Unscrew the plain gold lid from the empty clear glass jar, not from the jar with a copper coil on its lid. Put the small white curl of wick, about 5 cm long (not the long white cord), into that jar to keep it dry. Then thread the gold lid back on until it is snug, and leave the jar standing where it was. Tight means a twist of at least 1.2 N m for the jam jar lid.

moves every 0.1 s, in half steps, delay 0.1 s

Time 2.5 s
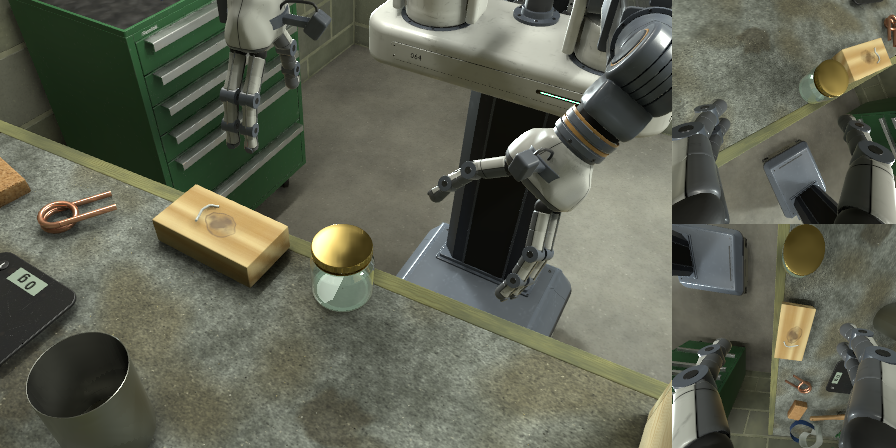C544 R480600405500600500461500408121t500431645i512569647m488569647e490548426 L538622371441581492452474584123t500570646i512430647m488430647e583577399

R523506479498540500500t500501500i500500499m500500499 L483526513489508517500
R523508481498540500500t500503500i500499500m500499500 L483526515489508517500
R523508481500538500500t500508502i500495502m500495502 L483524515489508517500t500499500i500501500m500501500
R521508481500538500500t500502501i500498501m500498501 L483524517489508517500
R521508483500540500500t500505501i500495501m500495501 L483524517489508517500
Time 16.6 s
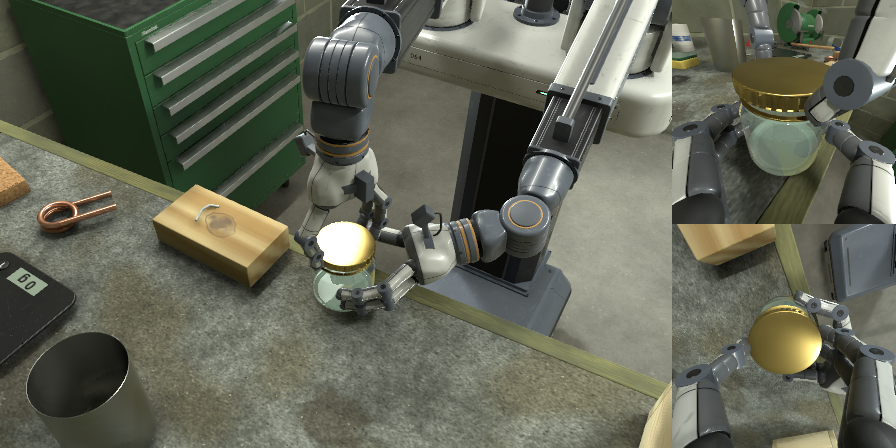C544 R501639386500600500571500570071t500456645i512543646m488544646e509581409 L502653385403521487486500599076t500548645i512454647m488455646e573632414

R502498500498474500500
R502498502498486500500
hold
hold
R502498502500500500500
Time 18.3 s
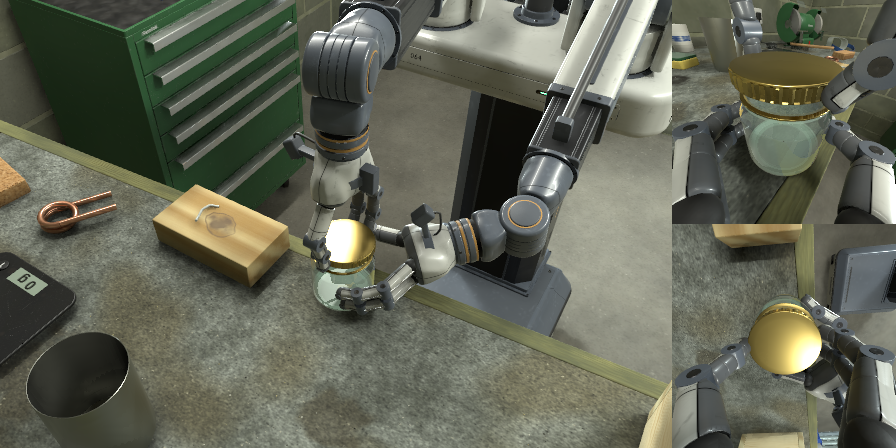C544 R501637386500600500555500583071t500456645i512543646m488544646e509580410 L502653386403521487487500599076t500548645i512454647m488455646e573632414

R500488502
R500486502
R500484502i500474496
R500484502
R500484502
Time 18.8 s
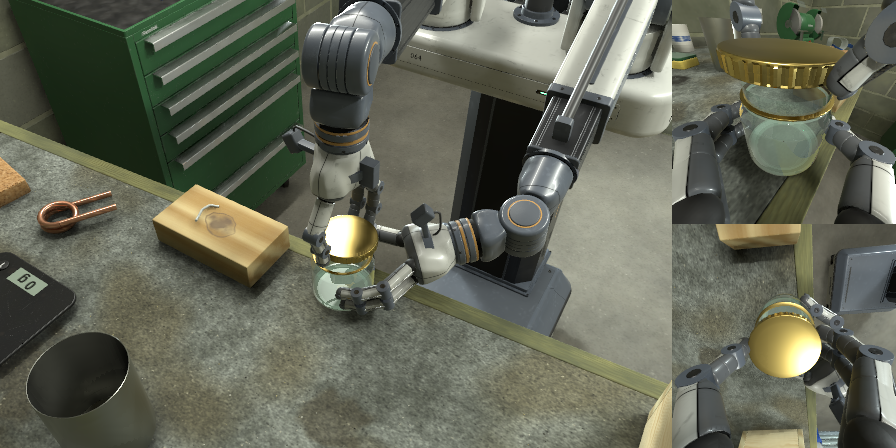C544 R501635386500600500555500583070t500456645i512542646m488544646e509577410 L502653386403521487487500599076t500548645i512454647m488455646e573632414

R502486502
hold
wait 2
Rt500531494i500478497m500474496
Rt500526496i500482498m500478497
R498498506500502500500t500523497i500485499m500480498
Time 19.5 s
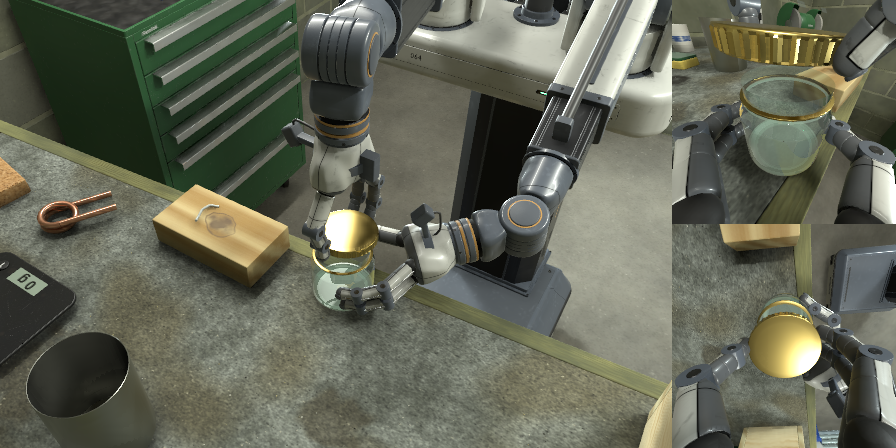C544 R501633386500600500555500583070t500456645i512542646m488545646e509576410 L502653386403521487486500599076t500548645i512454647m488455646e573632414

R496498508t500520497i500486499m500482498
R489496509500506500500t500519498i500488499m500483498
R483494511500508500500t500517498
R475492515500512500500i500489499m500484498
R471492518500514500500t500516498i500490499
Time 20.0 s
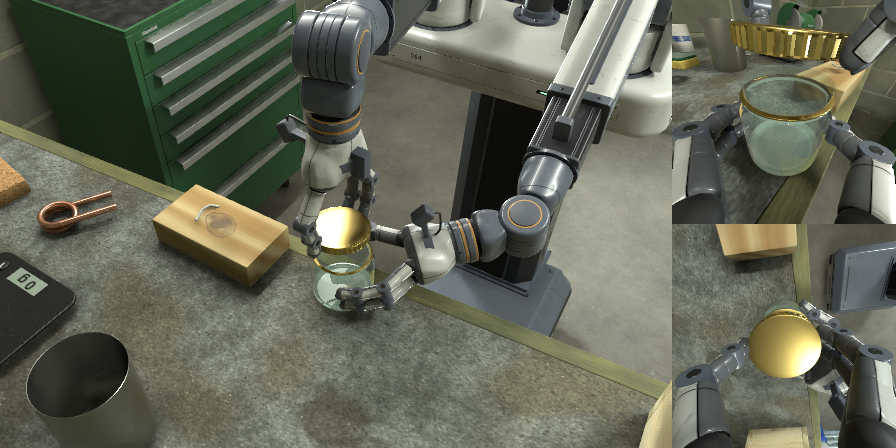C544 R498632387500600500559500581071t500456645i512542647m488545646e507576411 L502653386403521487487500599076t500548645i512454647m488455646e573632414

R463492522500516500500t500516499m500485499
R457494524500520500500t500515499
R452496525500522500500
R452498529500522500500
R450498529500522500500i500491500m500486499
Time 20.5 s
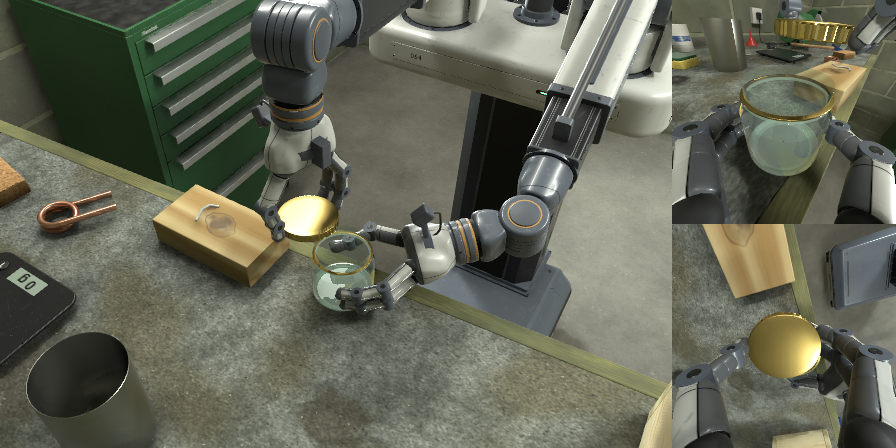C544 R488632393500600500572500570071t500455645i512542646m488545646e498575415 L502653386403521487486500599076t500548645i512454647m488455646e573632414

R448500529500522502500
R450504525500524502500
R453508523500524500500t500515499i500491499
R457510522500524500500
R461514520500522500500
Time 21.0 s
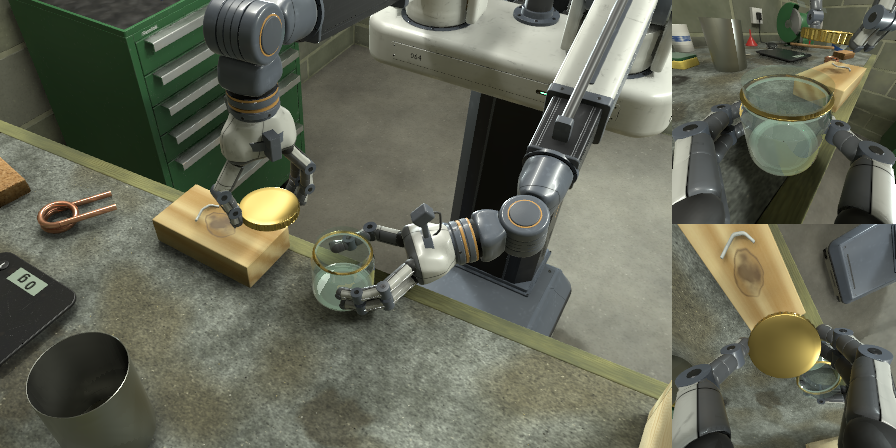C544 R475633399500600500584500554071t500455645i512542647m488545646e487576420 L502653386403521487486500599076t500548645i512454647m488455646e573632414

R465518520500522500500
R469520518500522500500
R475522515500522502500
R481526513500522502500
R487526509500518500500
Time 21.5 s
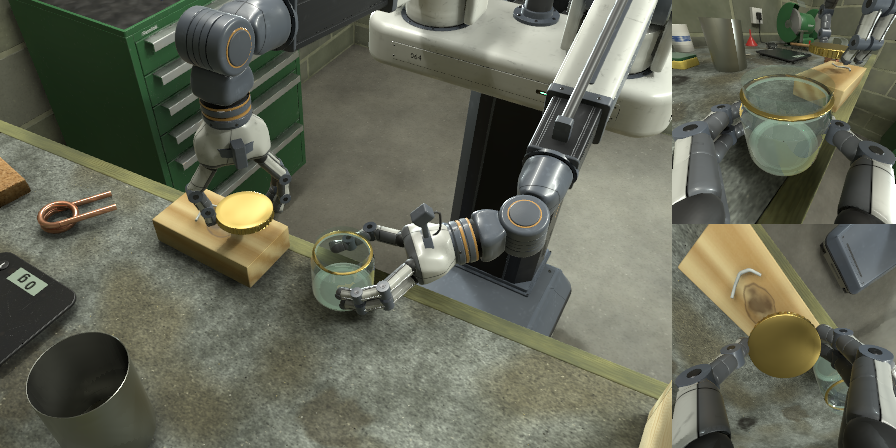C544 R467639403500600500593500536071t500455645i512542647m488545646e480580424 L502653386403521487486500599076t500548645i512454647m488455646e573632414

R492522508500516500500
R496520504500512500500
R500516504500510500500
R502510504500508500500
R502504504
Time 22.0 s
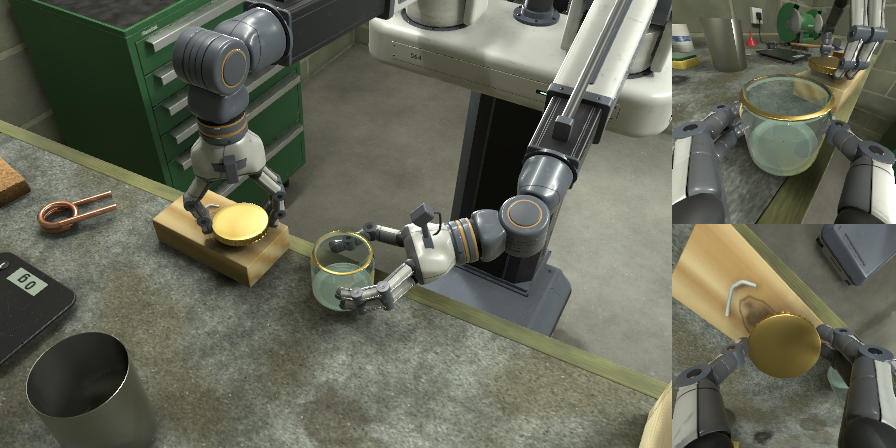C544 R465645404500600500597500524071t500455645i512542647m488545646e478586425 L502653386403521487486500599076t500548645i512454647m488455646e573632414

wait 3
R502498502
R500498502
R500500502
hold
R502500502
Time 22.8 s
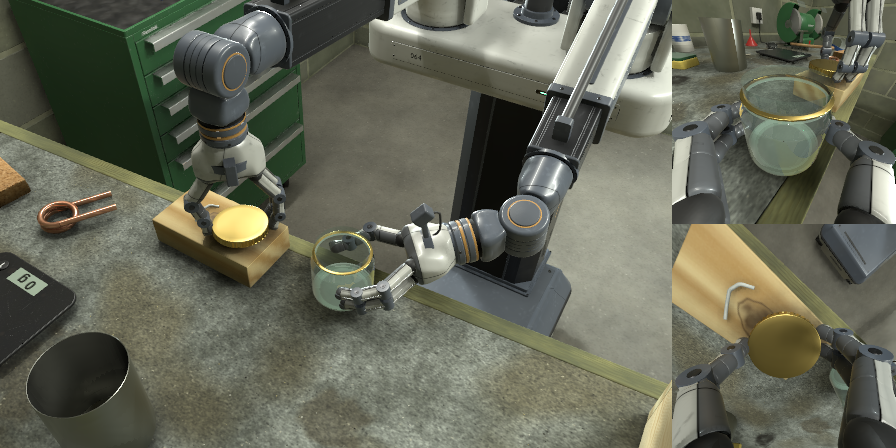C544 R465646404500600500597500523071t500455645i512542647m488545646e478587425 L502653386403521487486500599076t500548645i512454647m488455646e573632414

hold
R502500502
hold
R502500502
R500500502 Lt500463493i500530494
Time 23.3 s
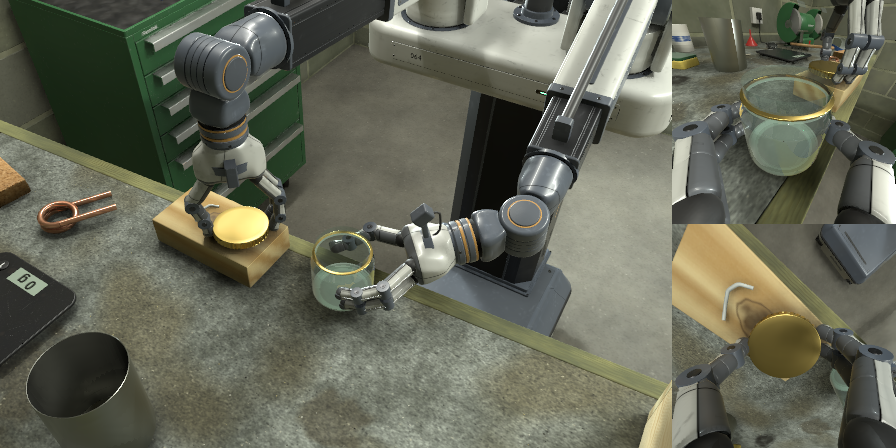C544 R465647404500600500597500523071t500455645i512542647m488545646e478588425 L502653386403521487486500599076t500548645i512454647m488455646e573632414

R500500502
R500500502
hold
R502496502
hold
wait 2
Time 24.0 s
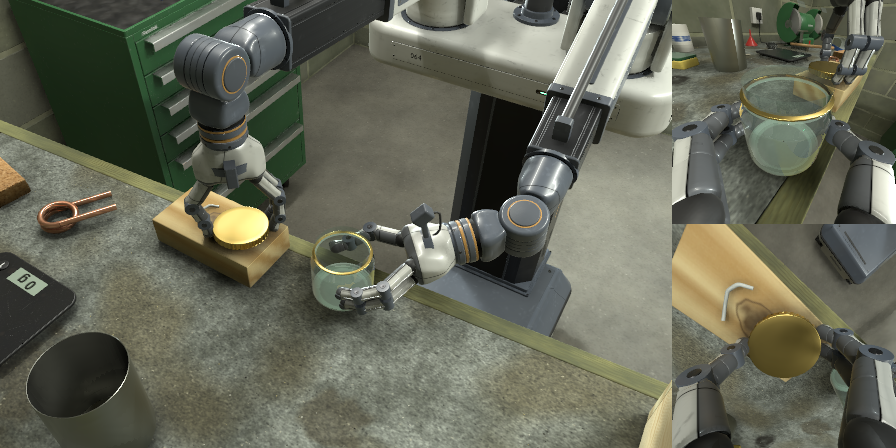C544 R465647404500600500597500523071t500455646i512542646m488545646e478588425 L502653386403521487487500599076t500548645i512454646m488455646e573632414

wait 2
R500498502t500512499i500493500m500489500
Rt500504500i500497500m500496500
Rt500499500i500501500m500501500
Rt500498500i500502500m500502500
Rt500497500i500503500m500503500
Rt500496500i500505500m500504500
Rt500490500i500512500m500510500
Rt500492500i500514500
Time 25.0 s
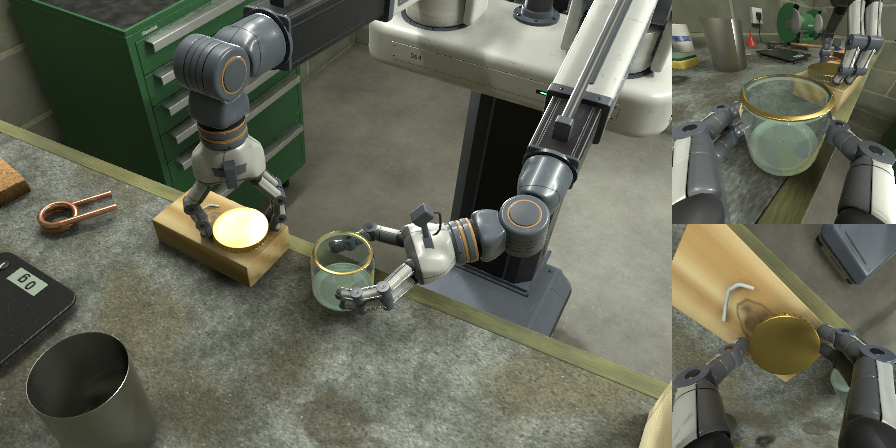C544 R465647404500600500597500523078t500452646i512545646m488548646e478588425 L502653386403521487486500599076t500548645i512454646m488455646e573632414

Rt500495500i500513500m500506500
Ri500506500m500501500
Ri500499500m500499500
Ri500496500
hold
hold
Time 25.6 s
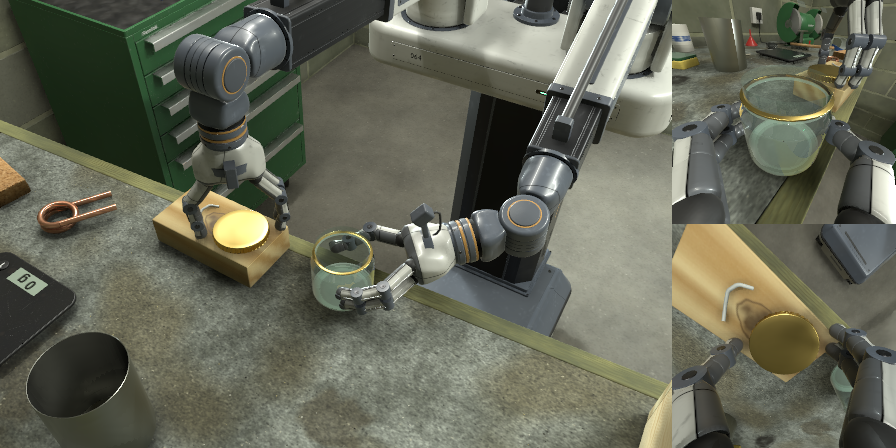C544 R465647404500600500597500523094t500445646i512556647m488555647e478588425 L502653386403521487486500599076t500548645i512454646m488455646e573632414

R502494502
R502492502
R502488502
R502484500500502500500t500499500i500501500m500501500
R502480502500504500500
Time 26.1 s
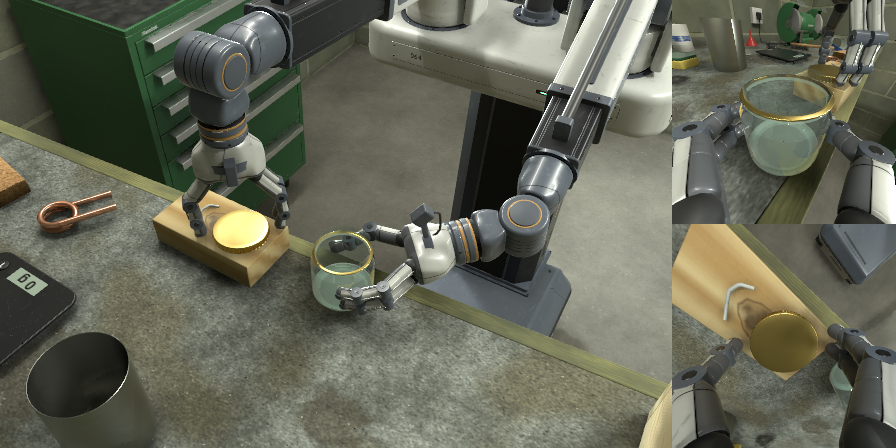C544 R465646404500600500597500523094t500444646i512555647m488555647e478587425 L502653386403521487486500599076t500548645i512454646m488455646e573632414

R500476502500506500500t500497500i500502500m500502500
R498474504498510500500t500498500
R498474504498514500500t500497500i500502500m500502500
R498476506500518500500m500502500
R494478508500520500500t500497500i500503500m500503500
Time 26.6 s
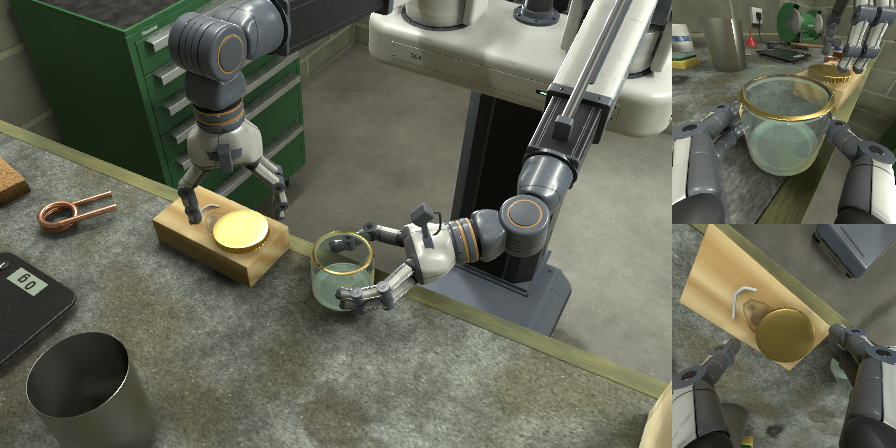C544 R464641404500600500599500515099t500441646i512557647m488557647e478583426 L502653386403521487486500599076t500548645i512454646m488455646e573632414

R491482510500522500500t500498500i500502500
R489486509500524500500t500498500i500503500m500503500
R487488511500526500500
R483490513500528500500t500498500i500503500m500502500
R481492517500532500500
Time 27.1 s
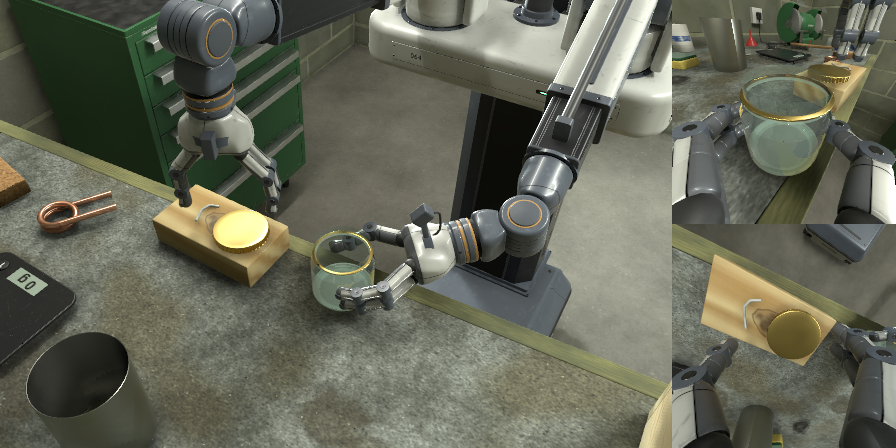C544 R461637406500600500600500494105t500439646i512560647m488560647e475580427 L502653386403521487487500599076t500548645i512454646m488455646e573632414

R479496519500534500500t500497500i500503500m500502500
R475496523500536500500i500502500m500502500
R473498522500536500500t500498500i500502500m500503500
R473498522500534500500m500502500
R475498521500530500500t500499500
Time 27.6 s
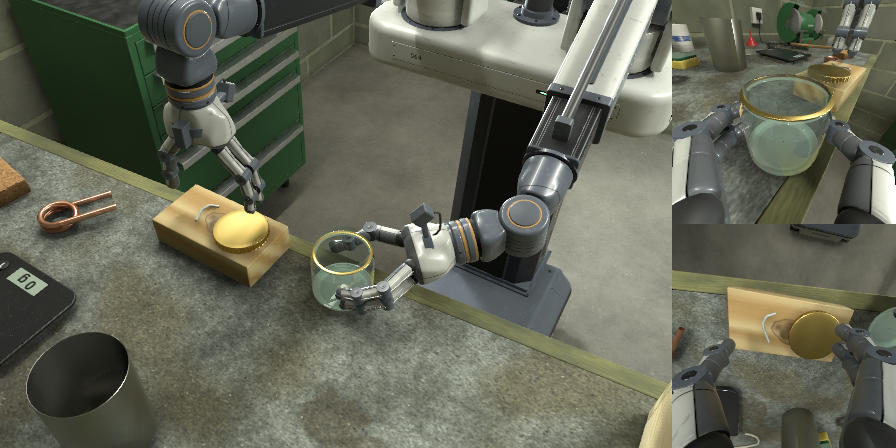C544 R455637411500600500593500464111t500435646i512563647m488563647e470579431 L502653386403521487486500599076t500548645i512454646m488455646e573632414

R477498519500524500500m500501500
R481498515500520502500
R485498511500514502500
R492496508500508500500
R498496504500504500500
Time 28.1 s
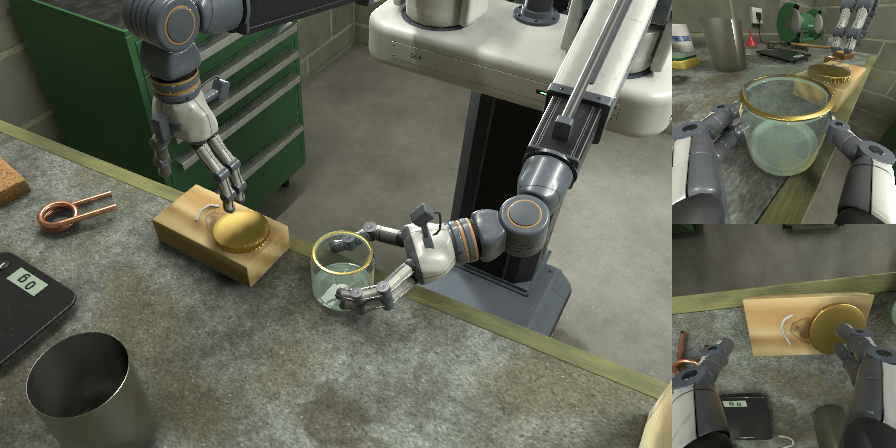C544 R449637414500600500585500447113t500434646i512564647m488565647e465579434 L502653386403521487486500599076t500548645i512454646m488455646e573632414

hold
R502498502
hold
Ri500501500
R502496502t500499500i500502500m500501500
Rt500495500i500505500m500504500
Rt500492500i500507500m500507500
Rt500492500i500508500m500508500
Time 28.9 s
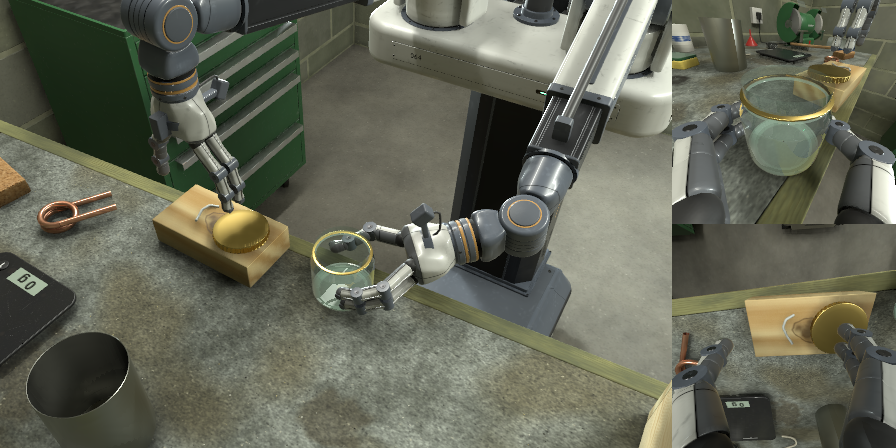C544 R449637414500600500584500446119t500432646i512567647m488567647e465579434 L502653386403521487486500599076t500548645i512454646m488455646e573632414

hold
hold
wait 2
Rt500504500i500495500m500496500
Rt500512500i500488500m500488500
hold
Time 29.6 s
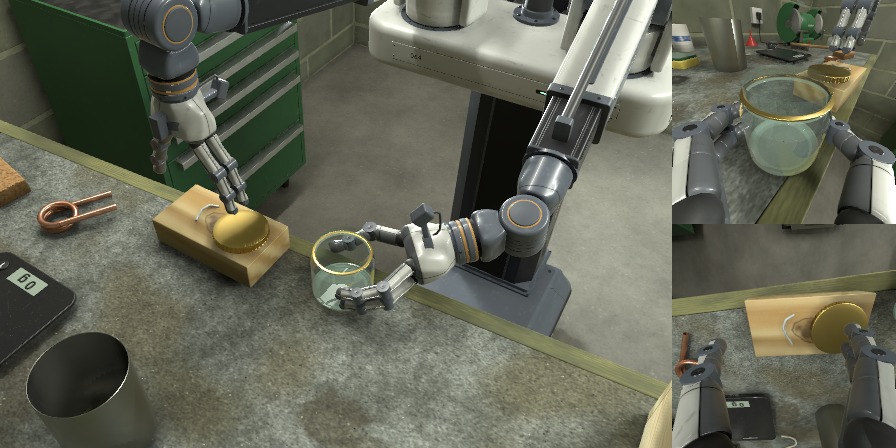C544 R449637414500600500584500446126t500427646i512571647m488572647e465579434 L502653386403521487486500599076t500548645i512454646m488455646e573632414

Rt500510499i500490499m500489499
Rt500507499i500490499m500489499
Rt500506500i500489500m500489500
Rt500506500i500488500m500488500
Rt500506500i500488499m500487498
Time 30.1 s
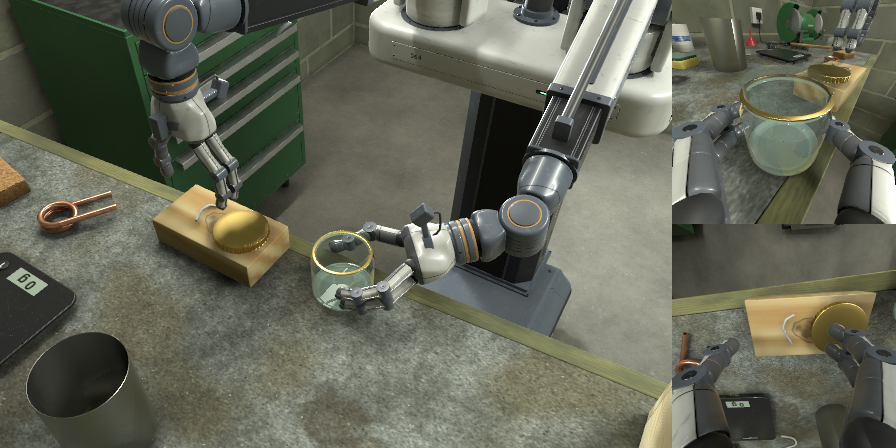C544 R449637414500600500584500446095t500442646i512554647m488553646e465579434 L502653386403521487486500599076t500548645i512454646m488455646e573632414

Rt500507500i500488495m500488494
Rt500508500i500488489m500487488
Rt500509500i500487485m500488486
Rt500509497i500489489m500489490
Rt500509493i500489494m500490495
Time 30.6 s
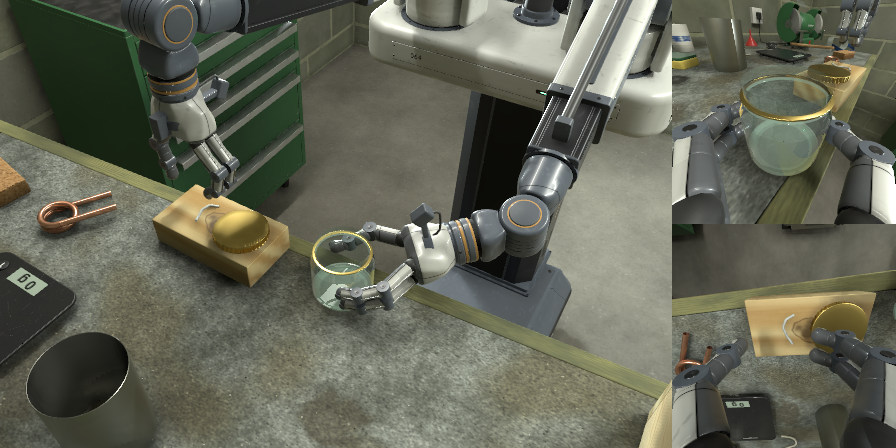C544 R449637414500600500584500446064t500453646i512533634m488533634e465579434 L502653386403521487486500599076t500548645i512454646m488455646e573632414

Rt500509489i500490498m500490498
Rt500512486i500488499m500488499
Rt500511490i500494500m500494500
Rt500509495i500495500m500495500
Rt500506499i500496500m500497500
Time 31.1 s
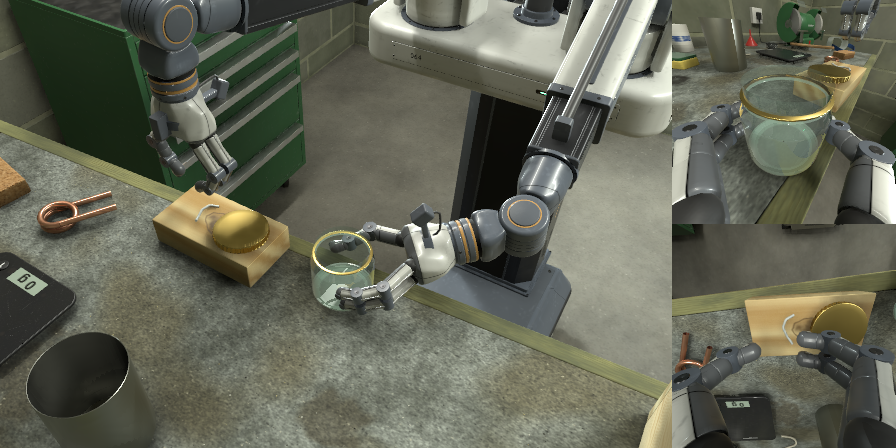C544 R449637414500600500584500446034t500469630i512520631m488520631e465579434 L502653386403521487486500599076t500548645i512454646m488455646e573632414

Rt500505500
Rt500508500
hold
Rt500506500
Rt500500499
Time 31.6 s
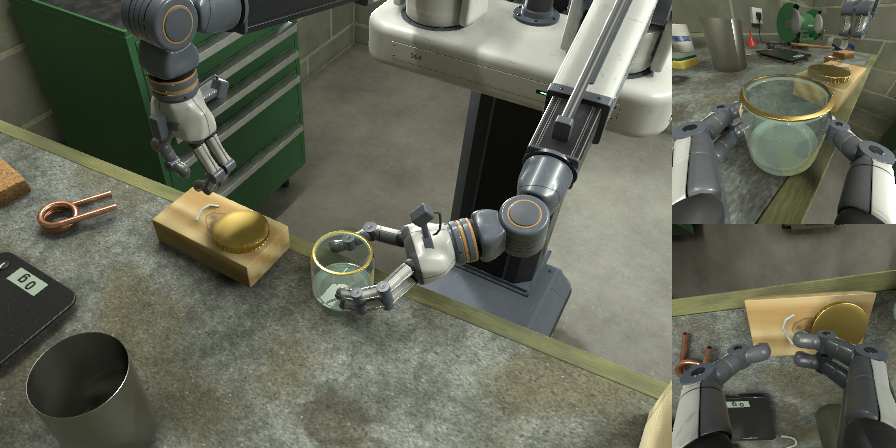C544 R449637414500600500584500446021t500479630i512517631m488517631e465579434 L502653386403521487486500599076t500548645i512454646m488455646e573632414

Rt500501498i500498499m500498499
Rt500502500i500501500m500499500
Rt500503499i500498499m500498499
Rt500505499i500497499m500497499
R502498502t500501500i500501500m500501500
Rt500500501i500501501
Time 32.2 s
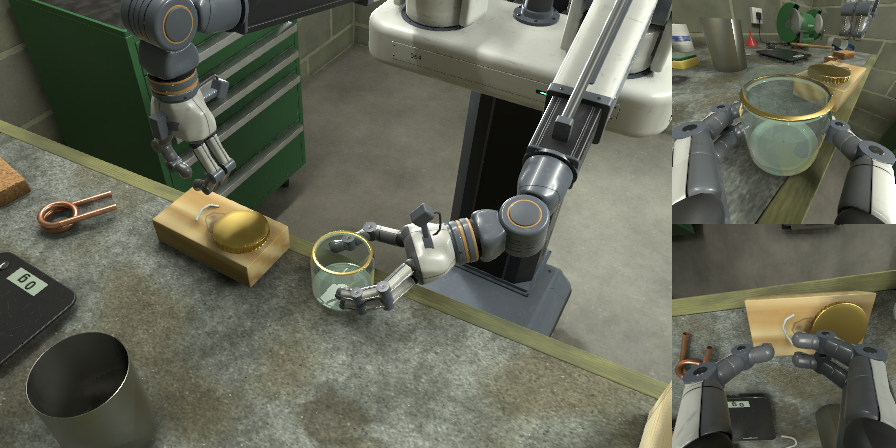C544 R449637414500600500584500446016t500482629i512515630m488515630e465579434 L502653386403521487486500599076t500548645i512454646m488455646e573632414

Ri500502501m500502501
R500498500
hold
R502500500
R502502502
hold
